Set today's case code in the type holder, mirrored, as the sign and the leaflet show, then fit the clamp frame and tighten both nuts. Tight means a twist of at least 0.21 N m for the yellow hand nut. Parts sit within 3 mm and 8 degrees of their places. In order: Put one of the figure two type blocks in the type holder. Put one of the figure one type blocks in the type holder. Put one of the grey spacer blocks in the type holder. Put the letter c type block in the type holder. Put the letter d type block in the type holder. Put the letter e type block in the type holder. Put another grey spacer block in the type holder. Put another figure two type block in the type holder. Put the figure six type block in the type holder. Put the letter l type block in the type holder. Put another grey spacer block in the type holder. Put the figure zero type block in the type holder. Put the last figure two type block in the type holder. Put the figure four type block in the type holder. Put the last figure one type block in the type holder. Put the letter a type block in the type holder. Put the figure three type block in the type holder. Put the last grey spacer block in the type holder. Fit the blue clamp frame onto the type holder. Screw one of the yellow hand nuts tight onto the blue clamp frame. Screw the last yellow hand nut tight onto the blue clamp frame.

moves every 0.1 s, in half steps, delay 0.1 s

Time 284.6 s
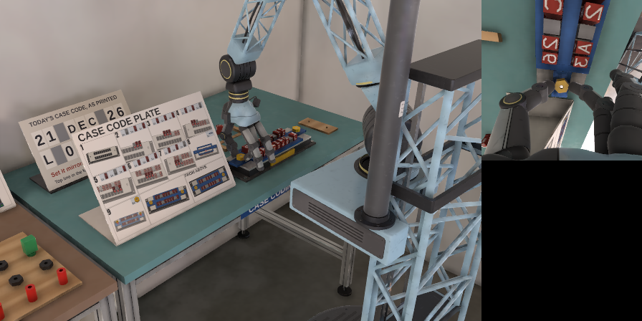C529 R498693613503600498578496437024t500475676i530595676m500522677r470596675e538531560

hold
R500498500500502500500
Rm500476490
R501498498
hold
R501498498500502500500
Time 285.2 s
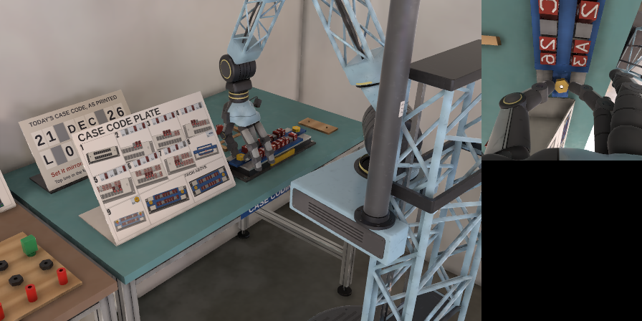C529 R498693613503600497575496435025t500475676i530595676m500522677r470594676e538531559

R501498498500510500500e506496509
R501498498500518500500e506498509
R500498500500514500500
hold
hold
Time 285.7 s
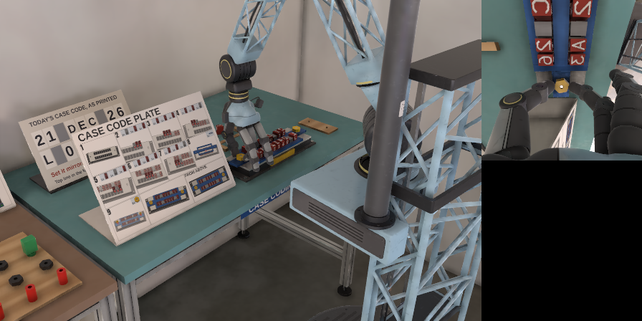C529 R498693613503600497570496429025t500475676i530595676m500523678r470594676e539531560

Rt500513496m500481493
R501498498t500504499m500493498
Rt500499500m500501500
hold
Rm500501500
Rt500500499m500501500
Rt500498500i500502499m500503500r500502499
Rt500497500m500503500
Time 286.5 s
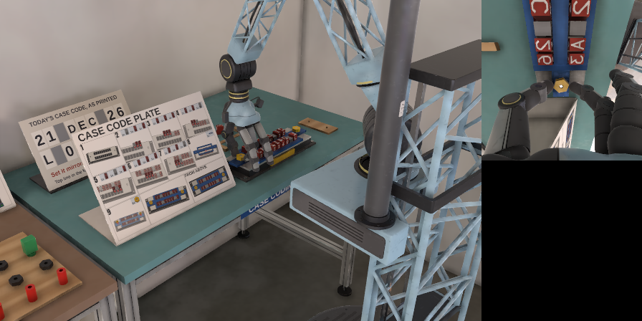C529 R498693612503600497570496428030t500472676i530595676m500525678r470594676e539531560

Rt500497500
Rt500498500
R500500500500496500500i500513493m500501500r500512494
R500500500500480500500i500519489r500519489e498502499
R499498502500462500500i500520488
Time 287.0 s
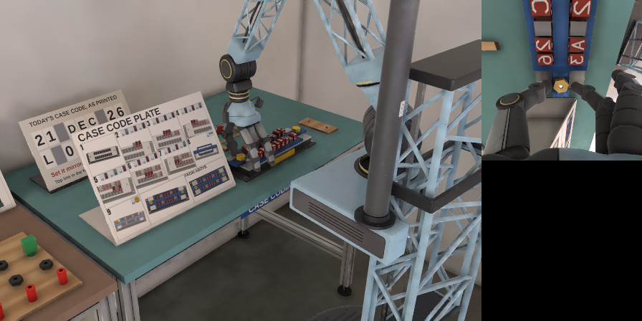C529 R498693612503600497572496431035t500469676i530602673m500528678r470601673e539531560

R500498500500454500500i500515489r500517488e501500498
R500498500500456500500t500501500i500510492r500512491
R500500500500472500500i500507494r500509493
R500502500t500502500i500505496m500498500r500505496
Rt500505500m500495500
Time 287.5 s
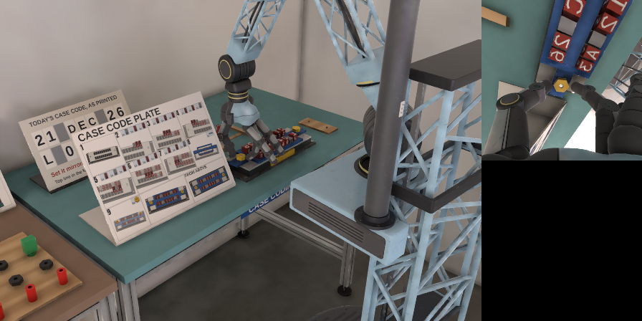C529 R498693612504600498591496458035t500470676i530623658m500528678r470623658e539530560

R500500500t500505500
Rt500505500m500495500
Rt500505500m500496500
Rt500505498i500499501m500493497r500499502
Rt500511496i500495504m500483494r500494505
Rt500515494i500491507m500477490r500493506
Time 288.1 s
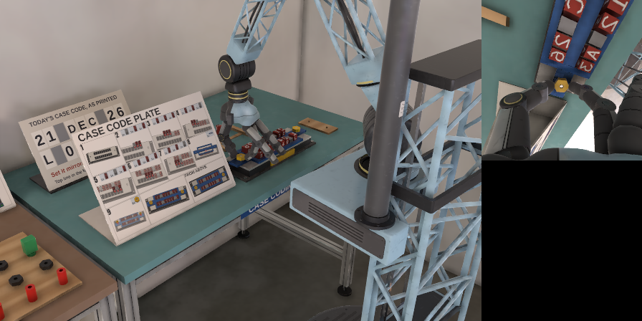C529 R498693612504600498591496458026t500474676i530625657m500523678r470624657e539531561

Ri500492507m500479492r500490508
Rt500515495i500492506m500478492r500493505
Ri500492506m500479492r500495503
Ri500492506r500498501
Rt500514495i500492505r500501499
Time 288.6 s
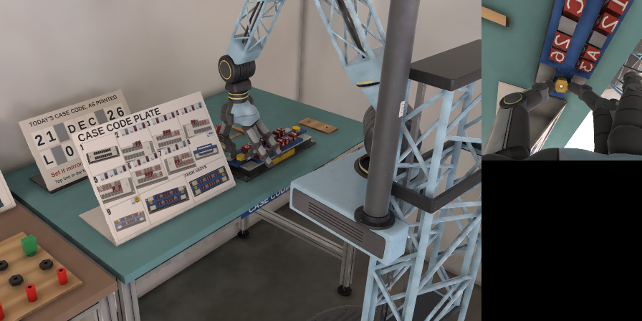C529 R498693612504600498591496458023t500475676i530613666m500521677r470607671e539531561

R500498500500502500500i500493504m500480492
R500500500500510500500i500497502
R500500500500518500500i500496502m500480493r500505497
R500498500500522500500i500495502
R500500500500524500500i500497501
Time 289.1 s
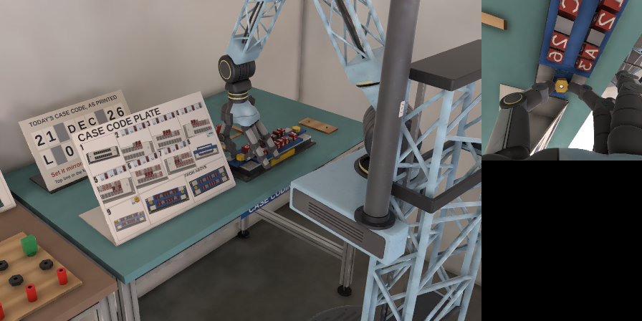C529 R498693612504600498587496452023t500475675i530605672m500521677r470603673e539531560

R500500500500524500500t500513495i500496502e501500503
R500498500500524500500t500513496i500495502m500480493
Rm500481493
R500500500500506500500
Ri500498501
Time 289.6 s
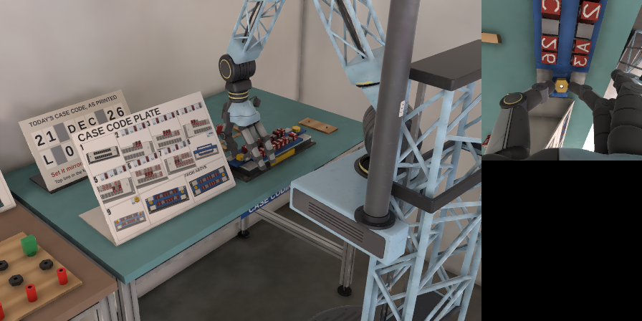C529 R498693612503600497577496436023t500475676i530597675m500522678r470608670e538531560

hold
hold
Rt500512496m500482493
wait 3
R500502500t500506498m500491497
Rt500501500m500499500
Rt500499500m500501500
R501502498t500499500
Rt500499500
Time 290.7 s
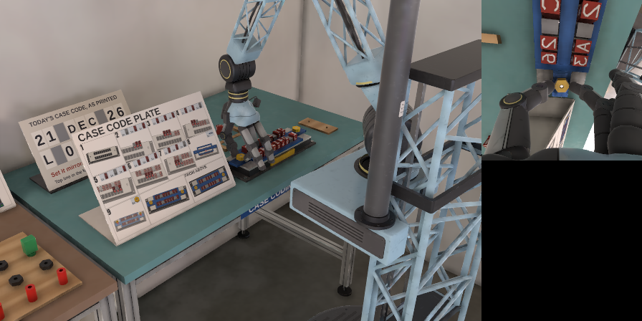C529 R498693612503600497577496436027t500474676i530595676m500524678r470608670e538531560

Rt500499500m500501500
Rt500495500i500502499m500505500r500501499
Rt500491500i500515492m500509500r500508494
Rt500491500i500517491m500507500r500507495
Rt500496500i500520488r500515489
Ri500516489m500501500
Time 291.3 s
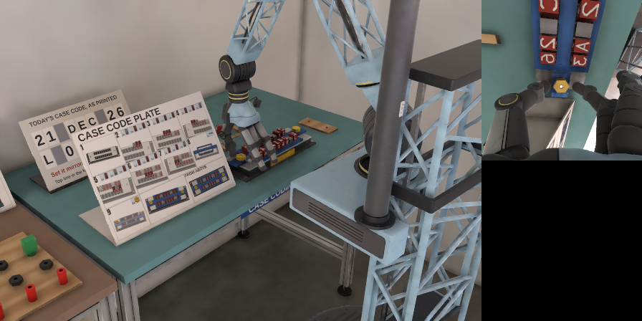C529 R498693612503600497576496435041t500467676i530606671m500531678r470610669e538531560

Rt500501500i500513490
R500490500t500497500i500508493m500504500r500505496
R500472500t500494500i500504496m500507500r500505496e529486500
R502452501t500490500i500502498m500510500r500505496e549478498
R501436503t500489500i500505496m500511500e558476492
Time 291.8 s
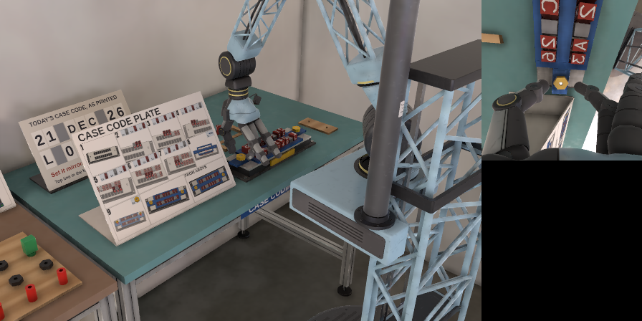C529 R498689612503600497576496435050t500462676i530621660m500536678r470622659e541530560

R499446502t500488500i500505496m500512500e545482489
R500476500t500487500m500512500e518492495
R500498500t500487500i500500499m500512500e501500498
Rt500487500m500512500e497500501
Rt500487500i500502498m500512500
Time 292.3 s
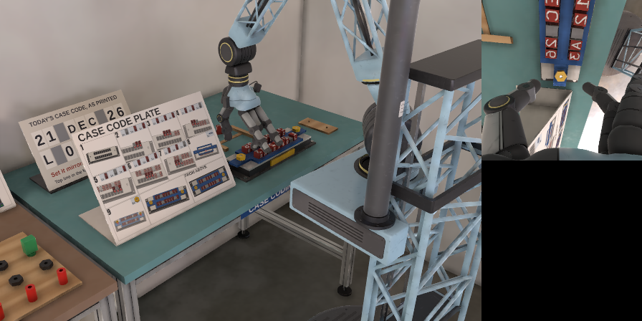C529 R498681613503600497576496435084t500446676i530623659m500553678r470625657e550526558

Rt500487500m500512500
Rt500487500m500512500
Rt500487499m500512499
Rt500487499m500512499
Rt500487500m500512500
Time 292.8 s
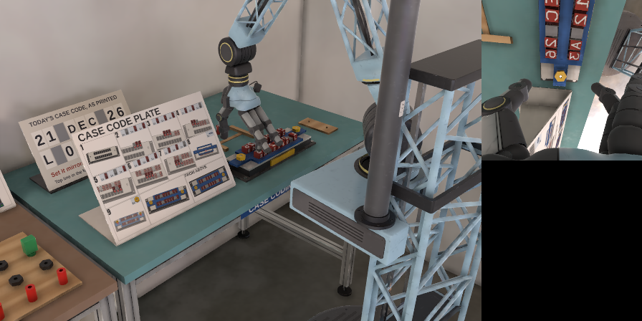C529 R498681613503600497576496435119t500428676i530623659m500571678r470625657e550526558

Rt500487500m500512500
Rt500490501m500511500
Rt500490500m500510500
hold
Rt500495499
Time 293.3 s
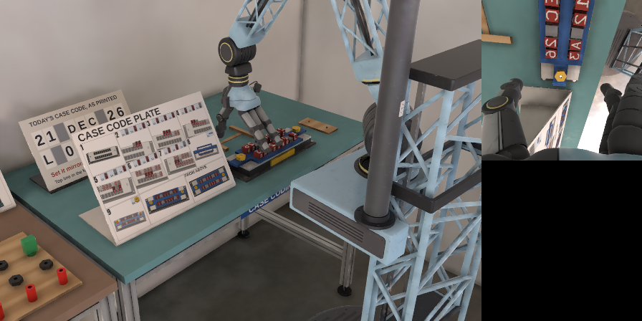C529 R498681613503600497576496435152t500411676i530623659m500589678r470625657e550526558

hold
R505494508500498500500t500505500i500502498m500496500
R513482520500492500500t500509500m500492500
R523466539501486503500t500512500m500490500
R533452559502480504500t500511500m500490500
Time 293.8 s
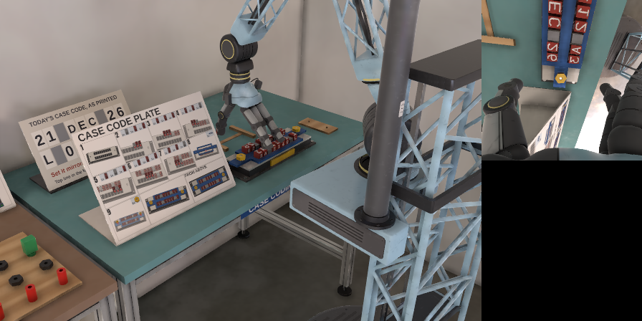C529 R500678615503600497579496439147t500415676i530622659m500585679r470625657e551525559

R540442574502476504500t500509500m500490500
R543436580502474501500t500507500m500491500
R540442571502478501500t500497501i500502498m500497501r500499501
R529454555502482501500t500506502i500499500m500485502r500496504
R520468539502486501500t500497499i500503497m500499499r500500499
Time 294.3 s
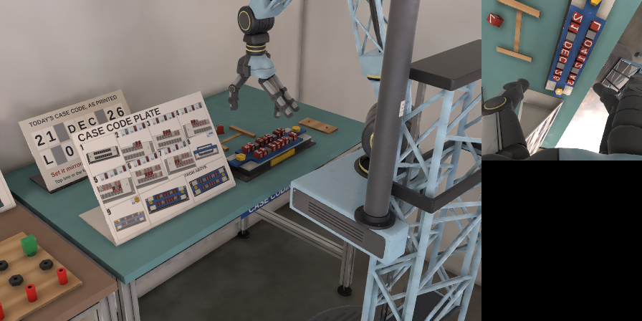C529 R510663634500600499590499457127t500423677i530622660m500573679r470625657e563522561

R513480525502492501500t500502499m500499499r500501499
R506490513t500502498r500502498
Rt500508501i500503497m500489501r500501499
Rt500501499i500504496m500501499r500503497
Rt500501499i500503497m500502499r500504496
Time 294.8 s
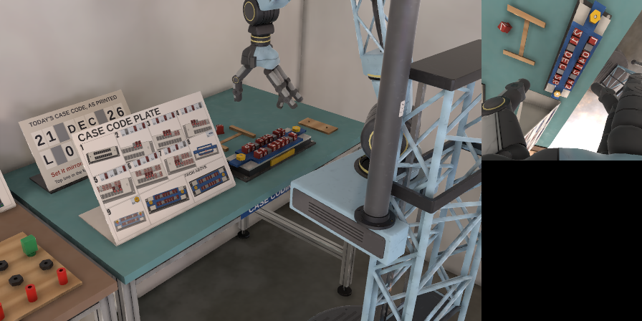C529 R512659639500600500592500462114t500428677i530620661m500565679r470621660e566522562

Rt500499499i500503497m500507499
hold
Ri500503497
Ri500503497
Ri500503497
Ri500503497
Ri500504496
hold
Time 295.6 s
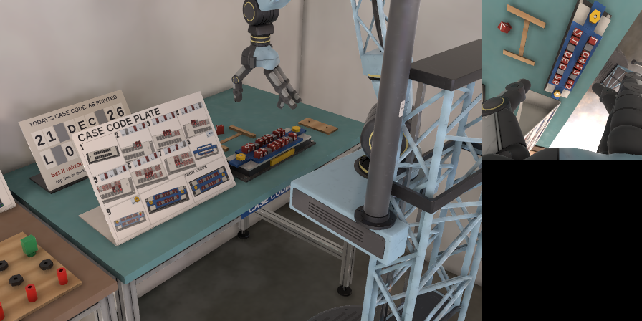C529 R512659639500600500592500462119t500428676i530615665m500570678r470621660e566522562

Ri500506495
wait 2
Ri500505496
Ri500505496
Ri500505496
Ri500505496
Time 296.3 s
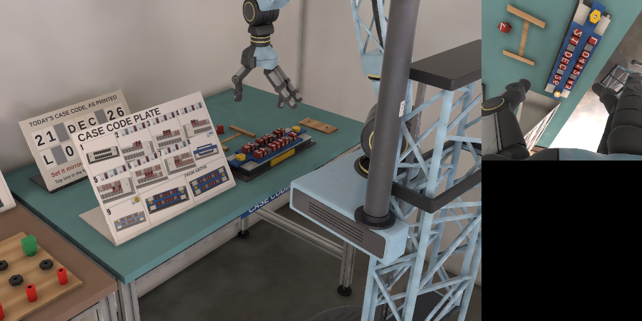C529 R512659639500600500592500462119t500428676i530620661m500570678r470621660e566522562

hold
hold
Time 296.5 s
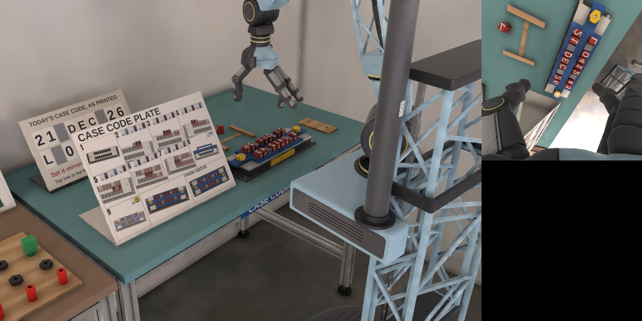C529 R512659639500600500592500462119t500428676i530622659m500570678r470621660e566522562

hold
Ri500502498
hold
hold
Ri500503497
done
